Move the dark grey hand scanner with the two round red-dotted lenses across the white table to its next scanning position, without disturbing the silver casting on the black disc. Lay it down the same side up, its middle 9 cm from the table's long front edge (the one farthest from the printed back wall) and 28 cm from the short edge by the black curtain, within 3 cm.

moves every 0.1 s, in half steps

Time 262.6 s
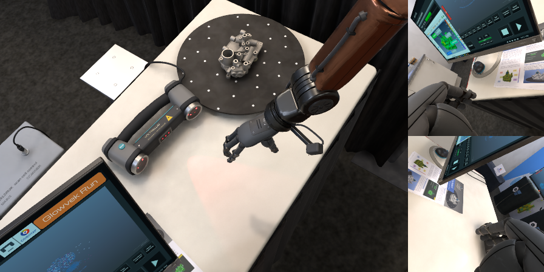C562 R506682340500600500401500485081t513490603i518589604m503589605r489590602e564567343 L502682242500600500599500515081t513510603i518411604m503411605r489410602e548565222

hold
R500504500 L500504500
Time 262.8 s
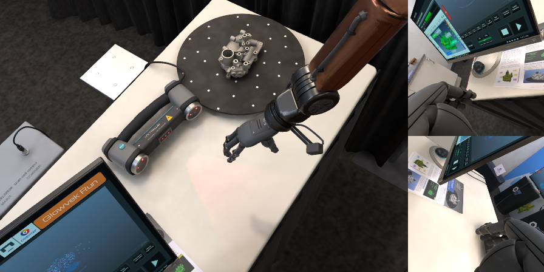C562 R506682340500600500401500485081t513490603i518589604m503589605r489590602e564567343 L502682242500600500599500515081t513510603i518411604m503411605r489410602e548565222

R500518500e500518500 L500518500e500520500
R500536500e500536500 L500536500e500536500
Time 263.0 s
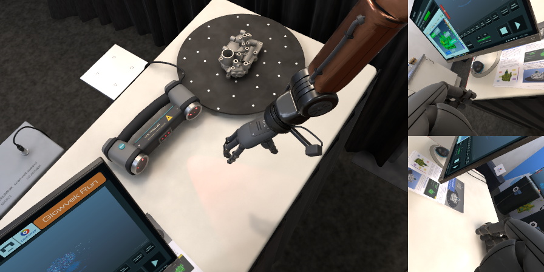C562 R506685340500600500401500485081t513490603i518589604m503589605r489590602e564569343 L502685242500600500599500515081t513510603i518411604m503411605r489410602e548567222

R500548500e498546500 L502548498e498548500
R500548500e496546500 L500548500e496548500
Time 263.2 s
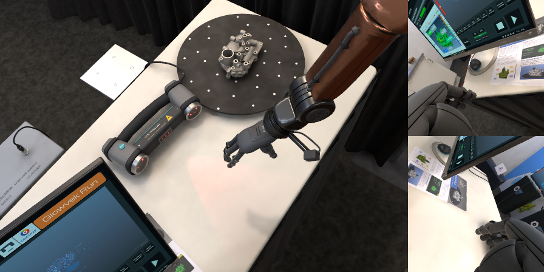C562 R506690340500600500401500485081t513490603i518589604m503589605r489590602e563574343 L502690242500600500599500515081t513510603i518411604m503411605r489410602e547572222

R502546500e498546500 L500546500e496546500
R502536500e504538500 L500536500e502538500
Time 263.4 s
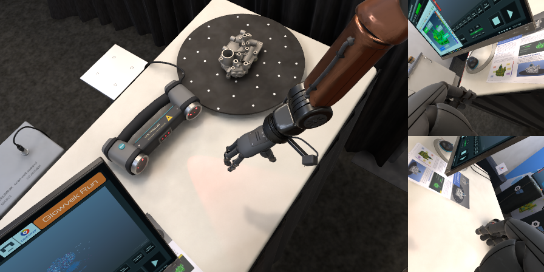C562 R506695340500600500401500485081t513490603i518589604m503589605r489590602e563579344 L502695242500600500599500515081t513510603i518411604m503411605r489410602e547577222

R502520500e508524497 L502520500e508524499
hold
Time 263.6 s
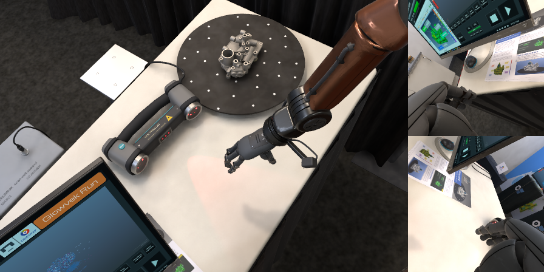C562 R507697340500600500401500485081t513490603i518589604m503589605r489590602e564582343 L503697242500600500599500515081t513510603i518411604m503411605r489410602e548580222

hold
hold
